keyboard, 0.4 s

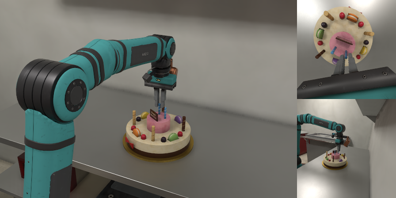R 49 538 1103, 0 100 0, -92 0 39, 12. Camera 1489, 0 43 91, 100 -1 0

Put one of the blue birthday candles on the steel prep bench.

> x7
